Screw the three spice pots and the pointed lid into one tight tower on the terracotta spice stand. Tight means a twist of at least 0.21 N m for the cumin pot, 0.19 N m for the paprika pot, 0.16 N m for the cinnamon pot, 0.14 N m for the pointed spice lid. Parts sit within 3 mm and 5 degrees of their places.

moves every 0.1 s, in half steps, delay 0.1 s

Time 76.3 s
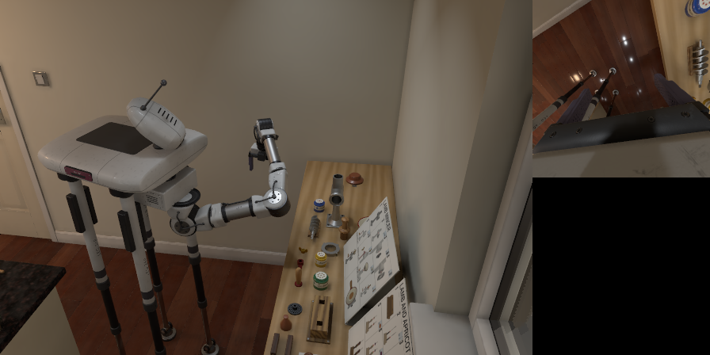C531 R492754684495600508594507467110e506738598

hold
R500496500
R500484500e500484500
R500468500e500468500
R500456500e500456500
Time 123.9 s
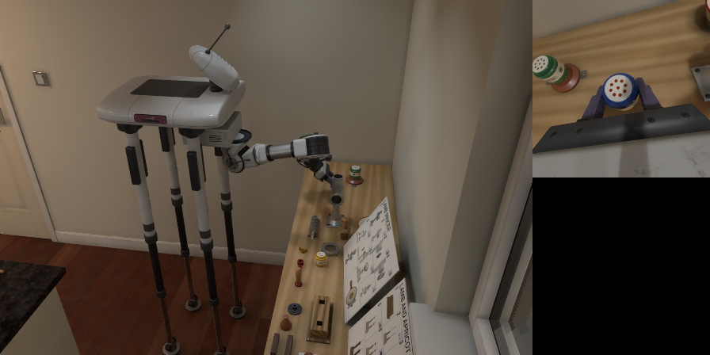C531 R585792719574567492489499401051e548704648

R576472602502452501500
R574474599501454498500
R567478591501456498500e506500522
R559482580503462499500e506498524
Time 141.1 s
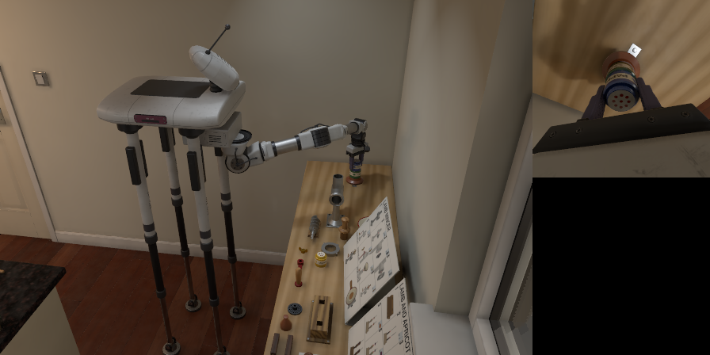C531 R610791756500600500408500461051e554713687

R500502500500590500500
R500502500500572500500e496484509
R500502500500558500500
R500502500500538500506
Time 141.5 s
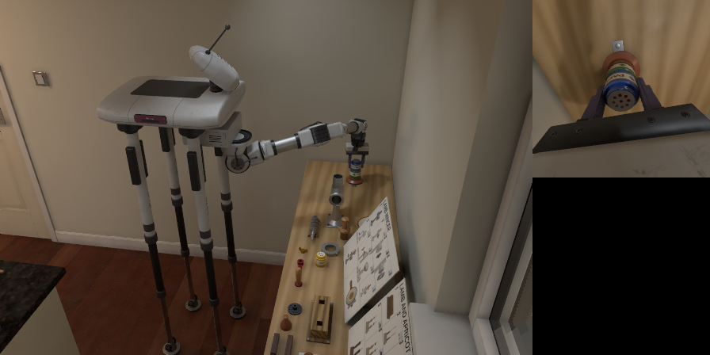C531 R610791756500600500401500514052e553711688

R500502500500520500505
hold
hold
hold
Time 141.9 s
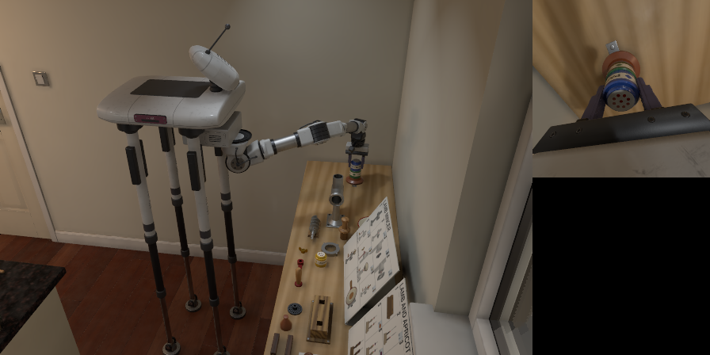C531 R610791756500600500405500530052e553710688

hold
hold
hold
R500502500500502500517
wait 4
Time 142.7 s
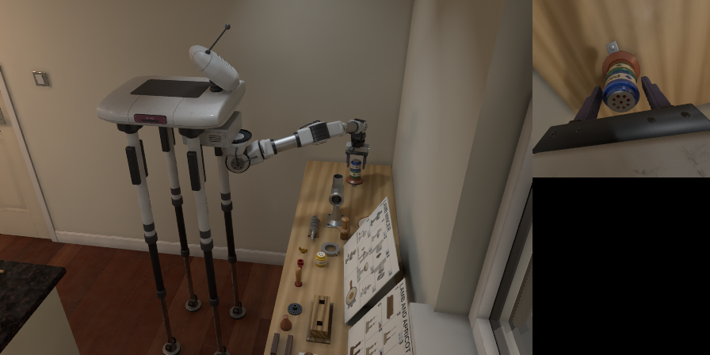C531 R610791756500600500405500530069e553710688

hold
R500494500500488500500
R500484500500466500500
R501470498500440500500
R499458497498416499500
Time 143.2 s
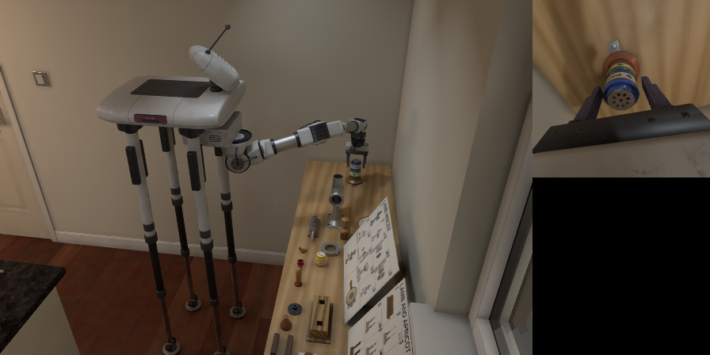C531 R610789756500600500401500514069e553710688

R493442484499408497500
R483424461500412494500
R476414436502432490500e487444398
R469412421503460488500e485464376
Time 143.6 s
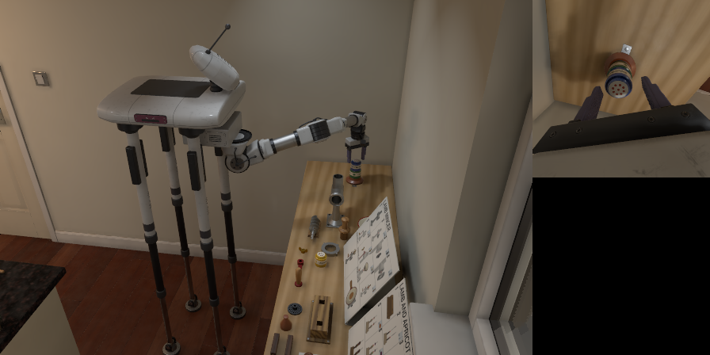C531 R608778752502600500409502458069e552704681

R467416411503484486503e483488366
R466418409502498486500e479504371
R465420406500504485500e472510381
R463422403500506485500e463500393
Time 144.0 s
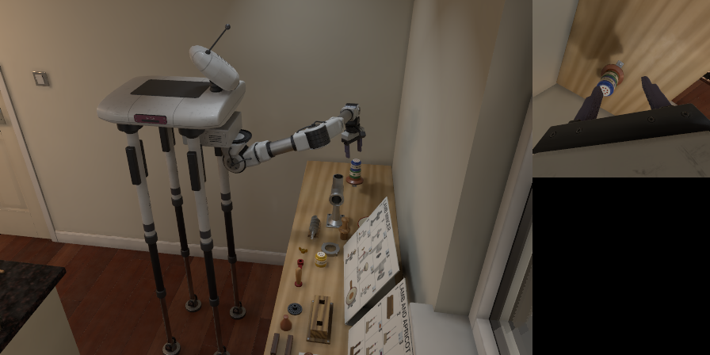C531 R600757731514599503420513442069e546699647

R461430398497506486503e457502399
R459440393495506485503e446494403
R459454387493506484496e433484404
R456466383490506483500e423482407
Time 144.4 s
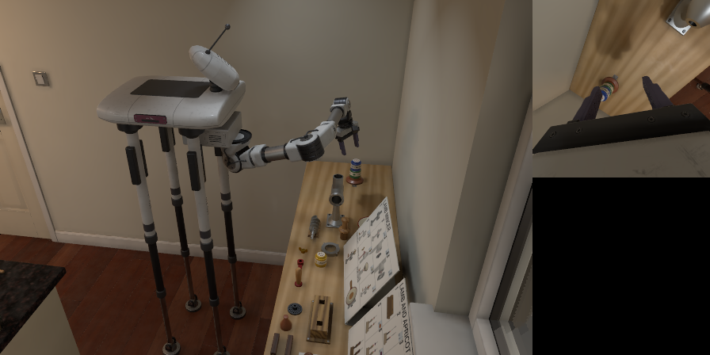C531 R593745712524597501420521444072e538699631

R454478378487508484500e422498410
R453490375486508486506e418504415
R453496375484508485500e409502420
R453498375482510486500
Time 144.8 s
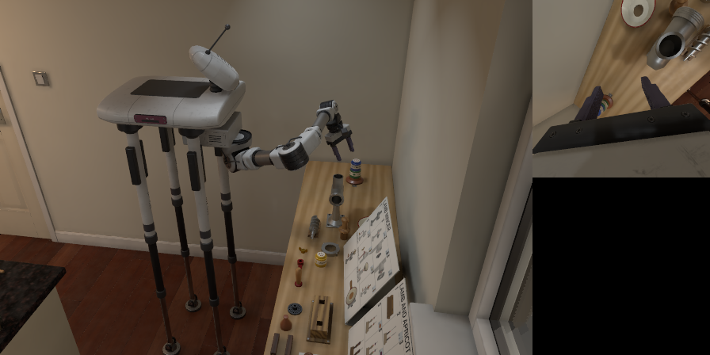C531 R582739684538592490421526445068e515697607

R451504375478510489500
R452510377478510491500
R452522379477510493500
R453536382476510495500
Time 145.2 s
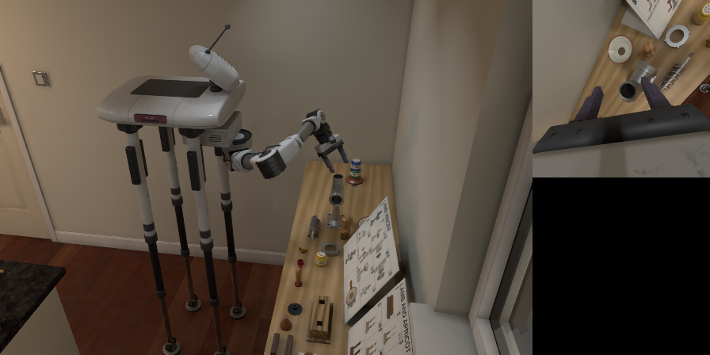C531 R573740660544587476420526446068e499697598

R455552387477510497500
R458564395477510497500
R460574402478508500500
R460580406478508502500
